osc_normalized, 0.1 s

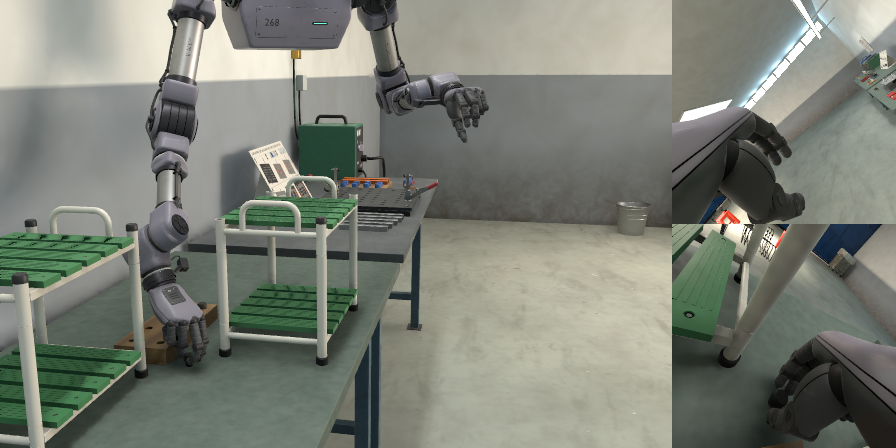R 432 -368 25, 0 0 -100, 91 41 0, 24, tips 15 27 125, 22 67 125, 5 66 125, -11 40 66, -27 37 60. L 394 281 431, 63 -11 -77, -74 24 -63, 43, tips 15 -18 124, 23 -76 126, 5 -75 126, -11 -40 66, -27 -38 60. Base. Camera 1706 -618 556, -89 39 -21, 40 91 0

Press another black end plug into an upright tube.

[0.000, 0.000, 0.000, 0.000, 0.000, 0.000, 0.67, 0.000, 0.007, 0.000, -0.001, -0.008, 0.000, 0.000, -0.013, 0.000, 0.000, 0.000, 0.000, 0.000, 0.000, 0.000, 0.000, 0.000, 0.000, 0.000, 0.000, 0.000, 0.11, 0.000, 0.000, 0.000, 0.000, 0.000, 0.000, 0.000, 0.000, 0.000, 0.000, 0.000, 0.000, 0.000, 0.000, 0.000, 0.000, 0.000, 0.000]
